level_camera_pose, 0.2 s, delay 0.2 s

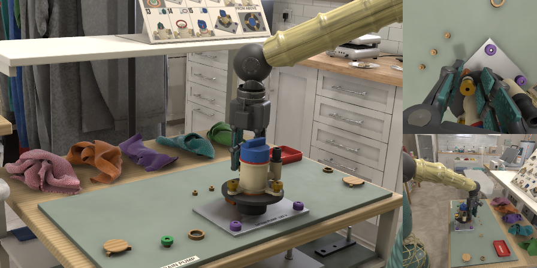R 120 428 1166, 0 100 0, 89 0 -46, 32. Camera 533, 1 30 95, 100 -3 0
R530607542500600500589500454032

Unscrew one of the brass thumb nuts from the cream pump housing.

R531607541500600500583500445032
